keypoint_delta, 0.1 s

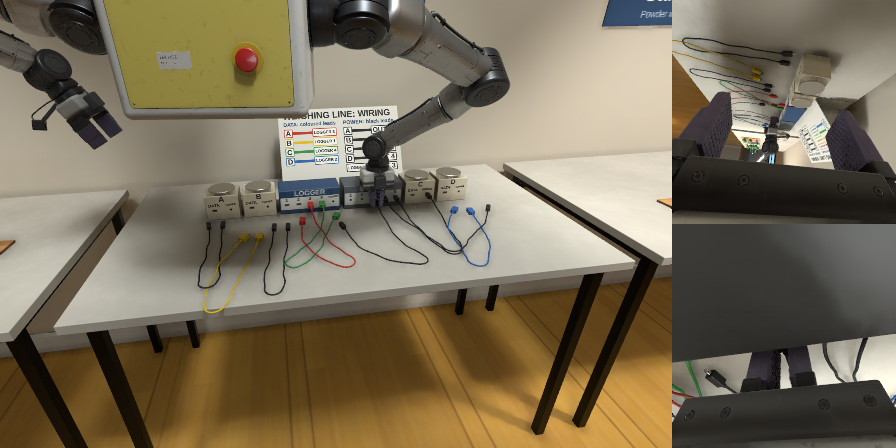R 116 489 1075, 0 100 -1, 99 0 16, 12. L -575 241 941, 47 88 7, -15 0 99, 94. Base. Camera 1270, -1 47 88, 100 2 0

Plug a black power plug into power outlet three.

R500500501511500503488500499 L500500500 B500500500
